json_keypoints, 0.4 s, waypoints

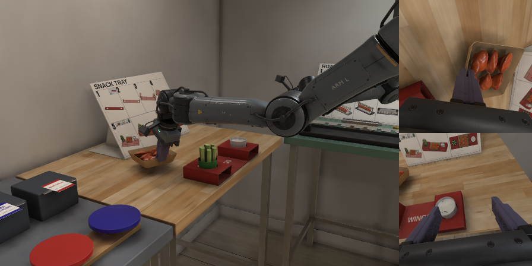R 525 -180 136, 82 0 -57, 0 -100 0, 94. L 728 174 61, 34 -17 -92, 83 -40 38, 2. Base. Camera 69 1076 461, 48 -83 -28, -87 -50 -1
{"right": {"points": [426.7, -179.3, 205.0, 525.3, -122.6, 136.3, 525.0, -236.6, 136.3]}, "left": {"points": [686.9, 193.8, 171.5, 737.2, 169.3, 64.8, 718.7, 178.3, 56.3]}, "base": [0.0, 0.0, 0.000]}

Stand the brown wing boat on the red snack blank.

{"right": {"points": [427.0, -179.3, 205.0, 525.6, -122.5, 136.4, 525.3, -236.5, 136.4]}, "left": {"points": [604.6, 45.8, 189.5, 660.0, 40.9, 82.8, 641.3, 42.4, 74.9]}, "base": [0.0, -0.1, 0.000]}
